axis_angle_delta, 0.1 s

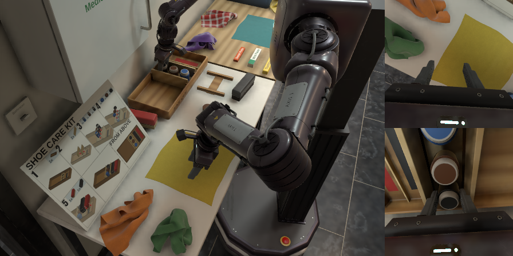R 558 -332 812, 17 -5 -98, 30 95 0, 43. L 353 264 894, 34 4 -94, 10 -99 0, 59. Base. Camera 280 893 1781, 8 -67 -74, -99 -12 0

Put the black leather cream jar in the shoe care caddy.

right position: 0.0 0.0 0.0; rotation: 0.72 -0.69 -0.03 0.1; gripper: 5.7
left position: 0.0 0.0 0.0; rotation: -0.80 -0.59 -0.07 0.1
base: 0.0 0.0 0.0
